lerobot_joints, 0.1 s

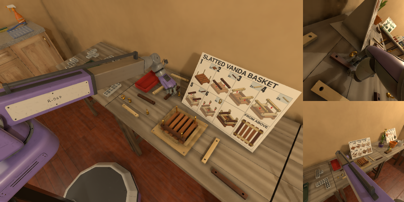R joints 13 74 258 -38 -78 100, 734 -266 795, 0 0 -100, -23 -97 0, 15, tips 15 33 122, 24 62 123, 7 63 123, -9 30 73, -17 31 65. Torso joints 697. Base. Camera 129 -619 1485, 51 45 -73, 53 -83 -14
{"j1.pos": 12.6, "j2.pos": 74.3, "j3.pos": 258.2, "j4.pos": -37.8, "j5.pos": -77.8, "j6.pos": 100.3, "grip.pos": 16, "thumb_x.pos": 15.4, "thumb_y.pos": 32.6, "thumb_z.pos": 122.2, "index_x.pos": 24.0, "index_y.pos": 62.1, "index_z.pos": 122.8, "middle_x.pos": 6.7, "middle_y.pos": 62.6, "middle_z.pos": 123.2, "ring_x.pos": -8.7, "ring_y.pos": 30.0, "ring_z.pos": 73.0, "little_x.pos": -17.4, "little_y.pos": 31.0, "little_z.pos": 64.6, "t1.pos": 696.9, "forward.pos": 0.0, "left.pos": 0.0, "turn_left.pos": 0.0}

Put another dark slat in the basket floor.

{"j1.pos": 12.5, "j2.pos": 74.6, "j3.pos": 256.7, "j4.pos": -37.8, "j5.pos": -78.1, "j6.pos": 100.1, "grip.pos": 0, "thumb_x.pos": 16.0, "thumb_y.pos": 37.7, "thumb_z.pos": 120.7, "index_x.pos": 23.0, "index_y.pos": 60.6, "index_z.pos": 122.6, "middle_x.pos": 6.5, "middle_y.pos": 60.5, "middle_z.pos": 122.2, "ring_x.pos": -8.8, "ring_y.pos": 29.5, "ring_z.pos": 71.0, "little_x.pos": -16.6, "little_y.pos": 31.1, "little_z.pos": 64.8, "t1.pos": 697.0, "forward.pos": 0.0, "left.pos": 0.2, "turn_left.pos": 0.0}
